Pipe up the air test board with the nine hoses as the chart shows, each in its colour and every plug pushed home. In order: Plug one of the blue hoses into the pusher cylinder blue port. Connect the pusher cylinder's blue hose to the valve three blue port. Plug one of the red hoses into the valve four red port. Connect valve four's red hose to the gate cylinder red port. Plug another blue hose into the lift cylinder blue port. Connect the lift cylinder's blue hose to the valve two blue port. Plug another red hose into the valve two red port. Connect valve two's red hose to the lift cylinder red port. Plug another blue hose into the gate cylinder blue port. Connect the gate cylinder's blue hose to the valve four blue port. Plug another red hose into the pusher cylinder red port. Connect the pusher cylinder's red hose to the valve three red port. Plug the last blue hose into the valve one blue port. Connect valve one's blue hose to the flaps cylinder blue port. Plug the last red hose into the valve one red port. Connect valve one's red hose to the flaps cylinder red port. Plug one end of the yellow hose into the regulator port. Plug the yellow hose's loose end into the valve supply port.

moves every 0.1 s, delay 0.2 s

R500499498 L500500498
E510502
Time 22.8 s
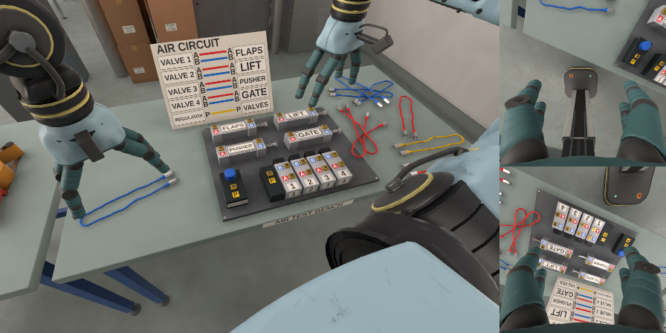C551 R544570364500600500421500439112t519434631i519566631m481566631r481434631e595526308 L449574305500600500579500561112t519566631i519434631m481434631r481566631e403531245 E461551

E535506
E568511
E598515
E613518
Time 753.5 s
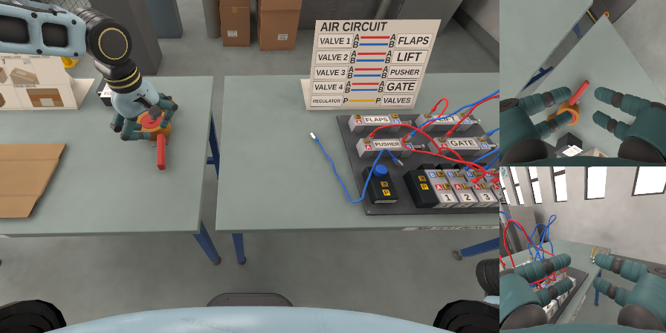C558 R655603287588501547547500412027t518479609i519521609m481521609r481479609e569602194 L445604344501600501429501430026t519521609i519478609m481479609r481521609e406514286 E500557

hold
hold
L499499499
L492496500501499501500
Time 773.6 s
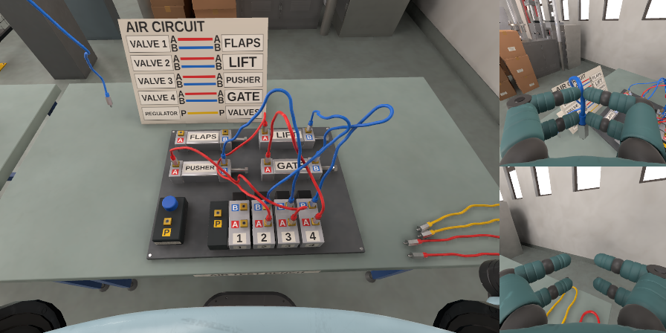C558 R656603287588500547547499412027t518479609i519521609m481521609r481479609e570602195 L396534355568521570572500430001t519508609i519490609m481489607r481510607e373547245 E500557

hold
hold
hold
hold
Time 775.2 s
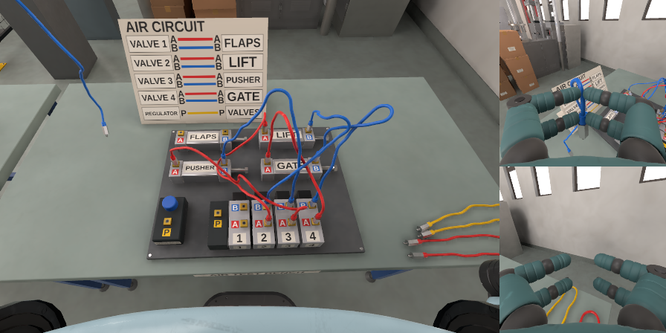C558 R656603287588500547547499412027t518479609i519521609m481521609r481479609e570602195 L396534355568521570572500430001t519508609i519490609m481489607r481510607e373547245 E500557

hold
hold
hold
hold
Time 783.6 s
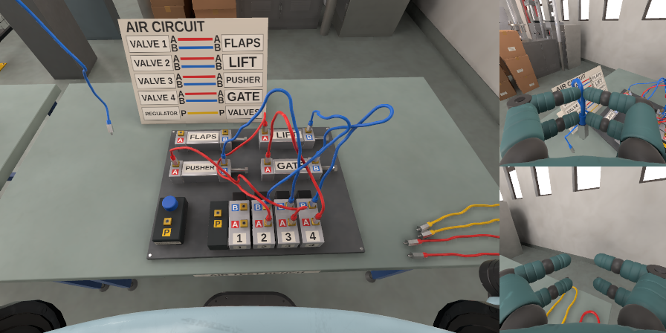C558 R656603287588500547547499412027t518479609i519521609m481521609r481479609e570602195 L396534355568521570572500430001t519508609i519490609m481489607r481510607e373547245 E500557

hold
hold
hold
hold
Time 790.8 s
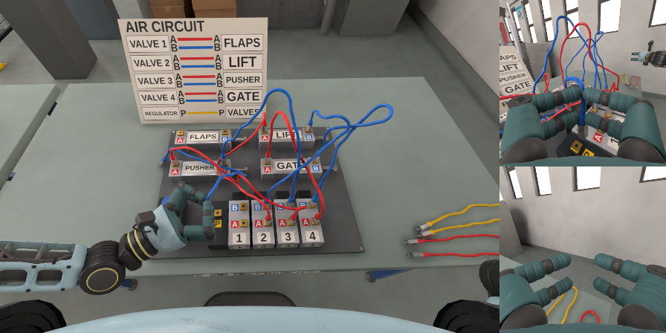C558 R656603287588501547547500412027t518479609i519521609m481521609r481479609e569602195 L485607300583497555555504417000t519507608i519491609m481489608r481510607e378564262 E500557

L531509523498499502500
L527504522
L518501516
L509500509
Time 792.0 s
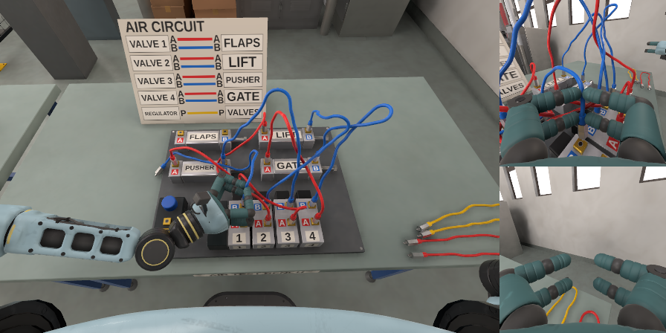C558 R656603287588500547547500412027t518479609i519521609m481521609r481479609e569603195 L502614310582505558558500418000t519507608i519491609m481489608r481510607e390575277 E500557

hold
hold
hold
L498502499503500498500
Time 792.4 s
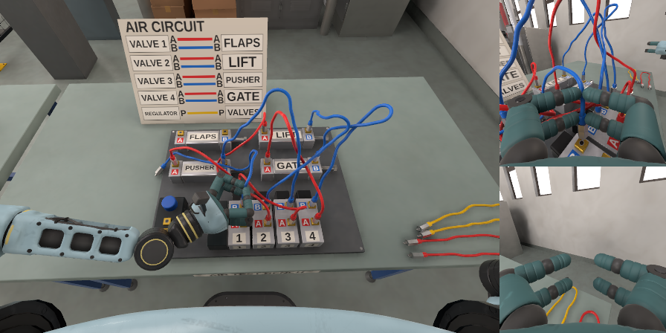C558 R656603287588500547547500412027t518479609i519521609m481521609r481479609e569603195 L501614310582505558558500418000t519507608i519491609m481489608r481510607e389575276 E500557

L497504498506500495500
L497506497508500493500
L497506497509500493500
L497506498506500495500
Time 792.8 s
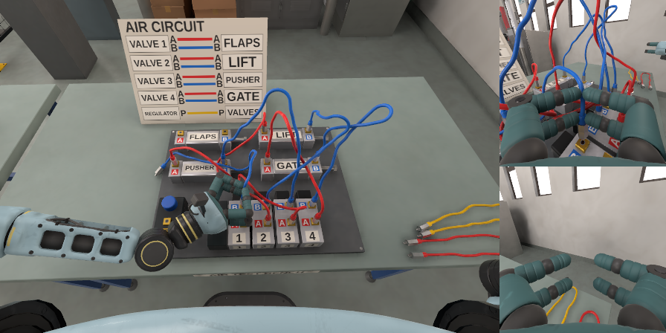C558 R656603287588500547547500412027t518479609i519521609m481521609r481479609e569603195 L501615310582502558558501418000t519507608i519491609m481489608r481510607e390576276 E500557

L499505499503500497500
L500505499
L500505499
L499504499
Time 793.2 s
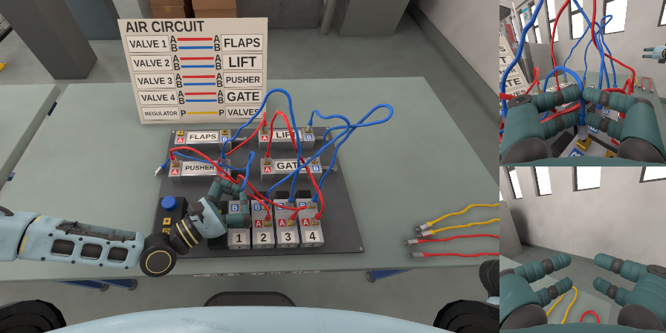C558 R656603287588501547547500412027t518479609i519521609m481521609r481479609e569603195 L500617310581492558558503419000t519507608i519491609m481489608r481510607e392579276 E500557

hold
hold
hold
Lt500489491i500517485m500515487r500486488
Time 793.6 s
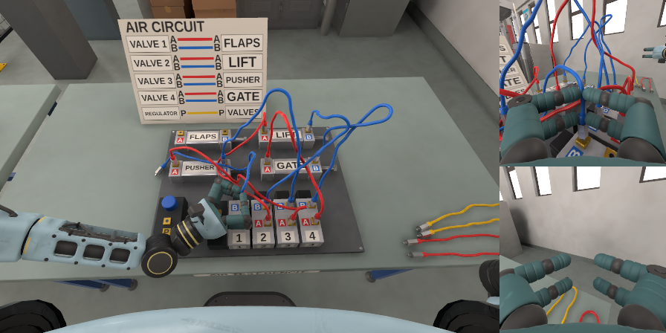C558 R656603287588500547547500412027t518479609i519521609m481521609r481479609e569603195 L500618310581491558558503419000t519507608i519491609m481489608r481510607e392579277 E500557

Lt500488490i500518484m500516486r500485487
L499503500
L499504500
L499506500i500519483
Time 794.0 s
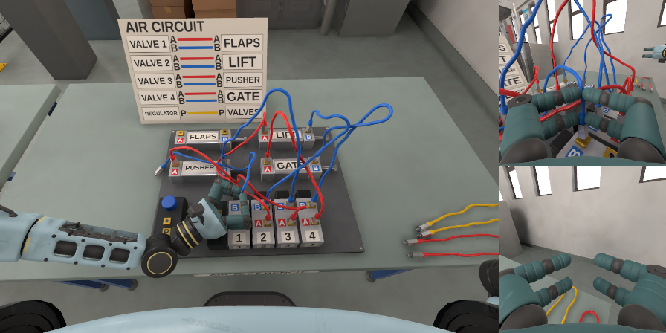C558 R656603287588500547547500412027t518479609i519521609m481521609r481479609e569603195 L500618310581492558558503419000t519507608i519491609m481489608r481510607e392579277 E500557

L499506500
L499508500
L499509500
L499510500
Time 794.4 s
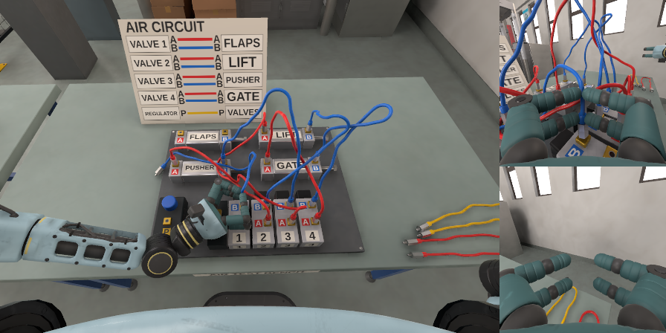C558 R656603287588500547547500412027t518479609i519521609m481521609r481479609e569603195 L500618310581491558558503419000t519507608i519491609m481489608r481510607e392580277 E500557

L499511500r500486488
L500509501
hold
hold
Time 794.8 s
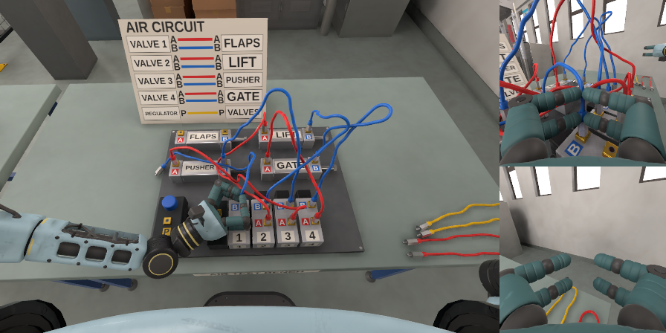C557 R656603287588500547547500412027t518479609i519521609m481521609r481479609e569603196 L500620310581491558558503419000t519507608i519491609m481491607r481509606e393580277 E500557

hold
hold
Le499509490
Le496517477
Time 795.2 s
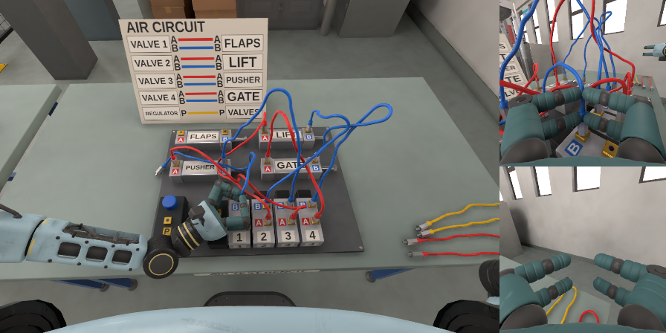C557 R656603287588500547547500412027t518479609i519521609m481521609r481479609e569603196 L500620310581491558558504419000t519507608i519491609m481491607r481509606e393581277 E500557

Le494522467
Le495524463
Le498523462
Le500522463
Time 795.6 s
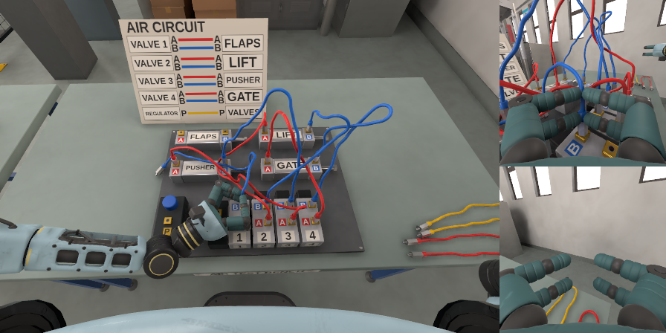C557 R656603287588500547547500412027t518479609i519521609m481521609r481479609e570603196 L500620310581492558558503419000t519507608i519491609m481491607r481509606e391584271 E500557

Le503521463
Le505521464
Le508520465
Le510519466
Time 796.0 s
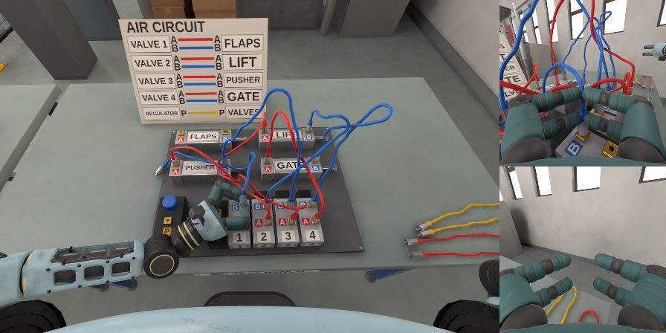C557 R656603287588500547547500412027t518479609i519521609m481521609r481479609e570603196 L500620310581492557558504418000t519507608i519491609m481491607r481509606e390591258 E500557

Le512517467
Le513516469
L500506501t500491493i500515487m500511491r500489491
L500504500t500502498i500503495m500501498r500499498e506506486
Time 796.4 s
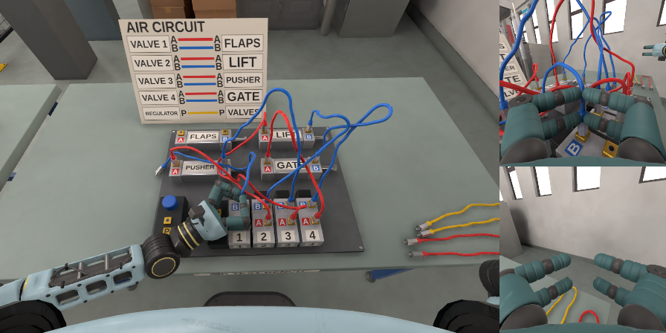C557 R656603287588500547547500412027t518479609i519521609m481521609r481479609e570603196 L500620310582491557558504418000t519507608i519491609m481491607r481509606e392597246 E500557

L500503500t500512501i500491500m500491502r500509502e503503493
Lt500514501i500488500m500488502r500512503
L500502500t500512502i500487502m500488503r500514504
Lt500505500i500493501m500494501r500509502
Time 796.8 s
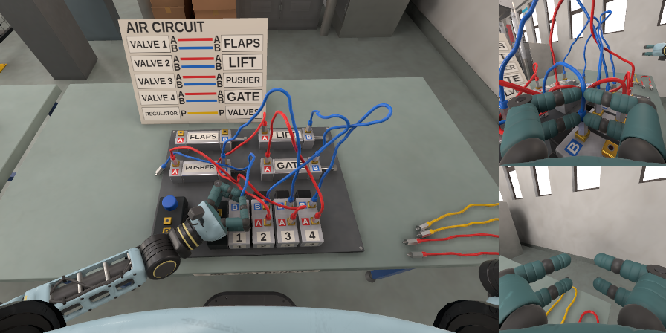C557 R656603287588500547547500412027t518479609i519521609m481521609r481479609e569603196 L499620309581492557558504419004t519511608i519490607m481489606r481510606e394599240 E500557

L497498497t500501500m500498501r500503501
L494498494
L490497493r500499500
L488496492
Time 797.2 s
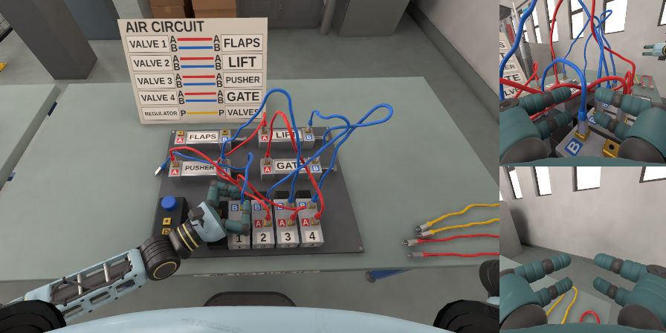C558 R656603287588500547547500412027t518479609i519521609m481521609r481479609e569603195 L499620309581492558558503419027t519522609i519479609m481479609r481522609e393599239 E500557

L485496490498501503500
L483495488495502505500
L481494488491504509500
L481493490488505512500
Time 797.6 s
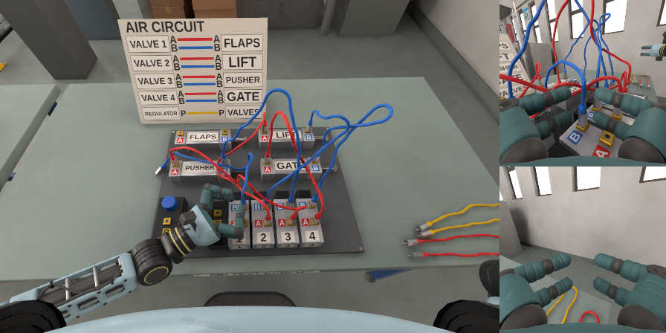C558 R656603287588500547547500412027t518479609i519521609m481521609r481479609e569603195 L495619306582493557558503418027t519521609i519479609m481479609r481522609e390595237 E500557

L487495495481508519500
L495497500475511525500
L498497502471513529500
L496496502471513529500
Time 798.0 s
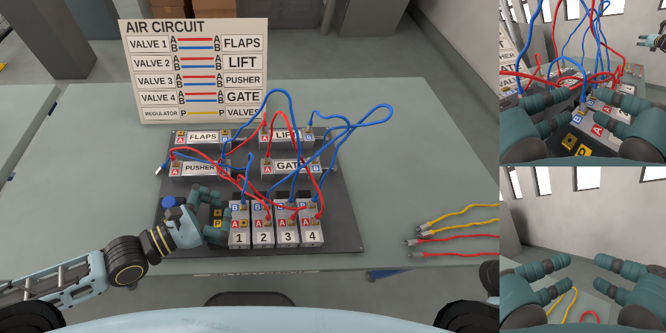C558 R656603287588500547547500412027t518479609i519521609m481521609r481479609e569603195 L489618303584513552553499415027t519521609i519479609m481479609r481522609e382585236 E500557

L491494501472512528500
L487492499475511525500
L481487497478510521500
L475483497480509516500
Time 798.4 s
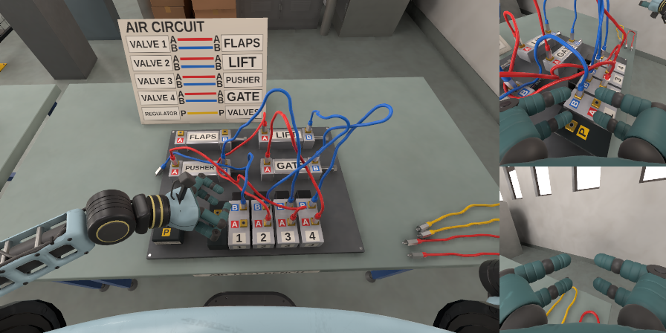C558 R656603287588500547547500412027t518479609i519521609m481521609r481479609e569603195 L488618303579555529542486410027t519521609i519479609m481479609r481522609e382584245 E500557

L469479497483508512500
L466478499485507509500
L464477500487506507500
L462477502488505505500
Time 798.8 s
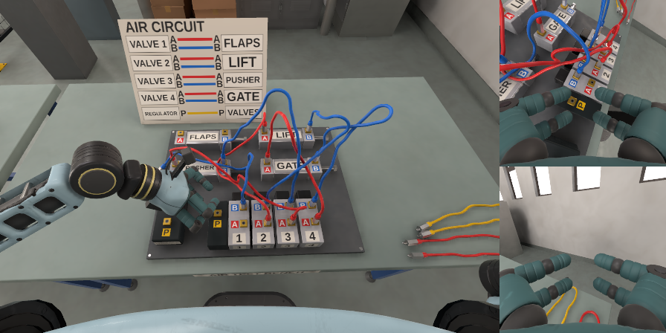C558 R656603287588500547547499412027t518479609i519521609m481521609r481479609e569603195 L480613302567574505537473411027t519521609i519479609m481479609r481522609e382581254 E500557

L461480506490503504500
L460485512492501505500
L460491518495499507500
L461496522497498509500
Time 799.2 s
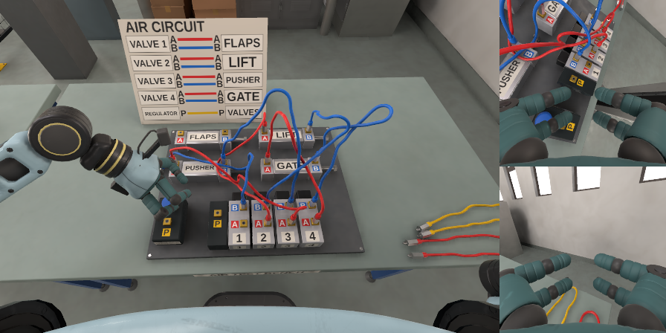C558 R656603287588500547547499412027t518479609i519521609m481521609r481479609e569603195 L467605302561579490534463414027t519521609i519479609m481479609r481522609e379573255 E500557

L463500526499497510500
L464504528500496512500
L466508530502495514500
L469513532503495516500
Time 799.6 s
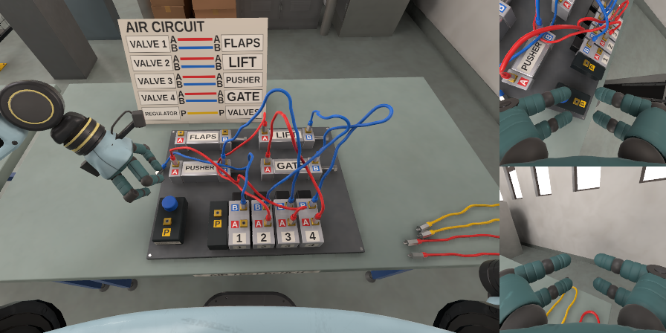C558 R656603287588500547547500412027t518479609i519521609m481521609r481479609e569603195 L453603309554583487539462416027t519521609i519479609m481479609r481522609e378570256 E500557

L473518532503494517500
L475522531503494518500
L478526529504495519500
L480530528504495520500
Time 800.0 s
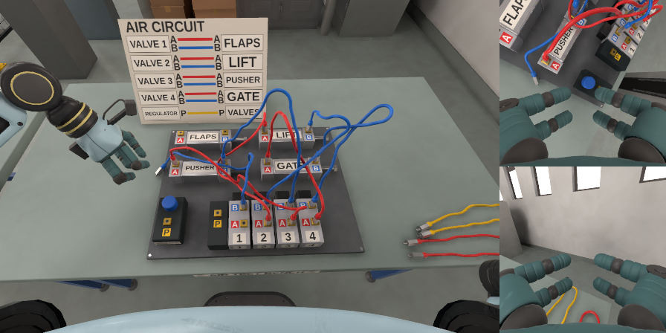C558 R656603287588500547547499412027t518479609i519521609m481521609r481479609e569603195 L442607320539592492549471418027t519521609i519479609m481479609r481522609e380572261 E500557

L484535525504496520500
L488539522503497520500
L492539517503498517500
L494537514503498514500
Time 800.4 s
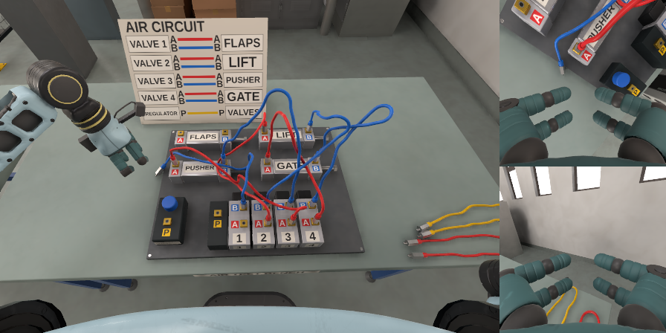C558 R656603287588500547547499412027t518479609i519521609m481521609r481479609e569603195 L434617330519598496558486420027t519521609i519479609m481479609r481522609e385576268 E500557

L496532510503499509500
L498528508
L499520505
L500511502501500501500
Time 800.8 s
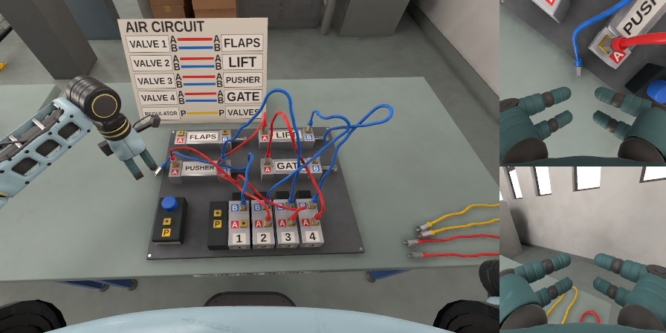C558 R656603287588501547547499412027t518479609i519521609m481521609r481479609e569602195 L431629335502600498561497421027t519521609i519479609m481479609r481522609e389580272 E500557

hold
hold
hold
hold
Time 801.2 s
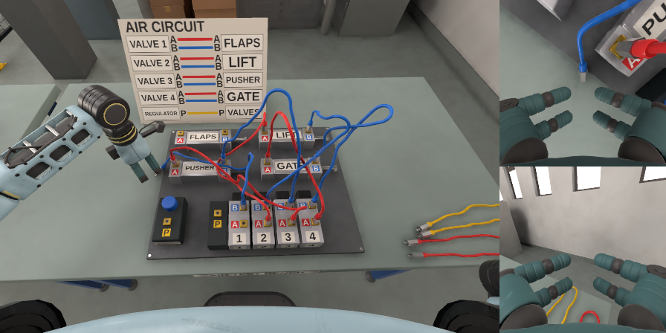C558 R656603287588500547547499412027t518479609i519521609m481521609r481479609e569603195 L431634336500600499561499421027t519521609i519479609m481479609r481522609e391582272 E500557

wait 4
L501504500496500497500
L502508502493500494500
L503511503490499492500
L503512503490499491500
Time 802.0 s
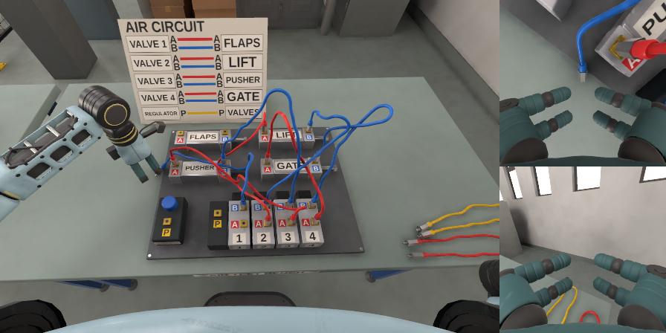C558 R656603287588500547547499412027t518479609i519521609m481521609r481479609e569603195 L431635337501600499561498421027t519521609i519479609m481479609r481522609e391582272 E500557

L503513503489499491500
L503513502490500492500
L502514500493500494500
L502515498
